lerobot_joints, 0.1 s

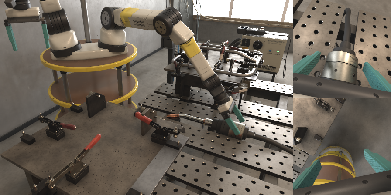R joints -5 1 -11 119 -10 59 -1, 449 -232 472, 0 0 -100, 0 -100 0, 110. L joints 26 76 -29 72 -38 -11 -119, 660 657 56, 44 45 -78, 72 -70 0, 110. Camera 1476 -22 742, -85 22 -48, 25 97 -1
{"right_j1.pos": -5.0, "right_j2.pos": 1.4, "right_j3.pos": -11.2, "right_j4.pos": 119.0, "right_j5.pos": -10.4, "right_j6.pos": 58.9, "right_j7.pos": -0.9, "right_grip.pos": 100, "left_j1.pos": 26.0, "left_j2.pos": 75.6, "left_j3.pos": -28.5, "left_j4.pos": 71.7, "left_j5.pos": -38.1, "left_j6.pos": -11.0, "left_j7.pos": -119.1, "left_grip.pos": 100}

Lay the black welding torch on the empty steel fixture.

{"right_j1.pos": -5.0, "right_j2.pos": 1.4, "right_j3.pos": -11.2, "right_j4.pos": 119.0, "right_j5.pos": -10.4, "right_j6.pos": 58.9, "right_j7.pos": -0.8, "right_grip.pos": 100, "left_j1.pos": 26.3, "left_j2.pos": 78.7, "left_j3.pos": -29.4, "left_j4.pos": 69.1, "left_j5.pos": -37.1, "left_j6.pos": -11.4, "left_j7.pos": -118.5, "left_grip.pos": 100}
